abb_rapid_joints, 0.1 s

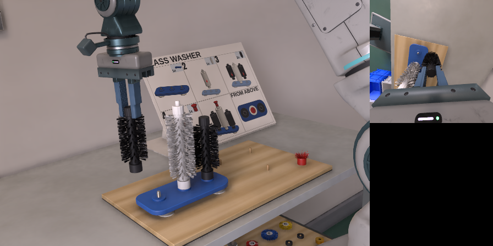R joints -9 30 15 87 -8 64 -94, 575 186 212, 0 0 -100, 86 51 0, 23. Torso joints 512. Camera -234 418 434, 88 -38 -29, -42 -91 -7
MoveAbsJ [-9.3,29.6,15.2,87.4,-8.4,64.1,-94.4], vmax, fine, tool0;
g_MoveTo 22.8;
Set_torso [511.7];

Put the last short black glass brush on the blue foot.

MoveAbsJ [-7.0,25.6,17.5,94.2,-8.6,61.5,-102.2], vmax, fine, tool0;
g_MoveTo 0.0;
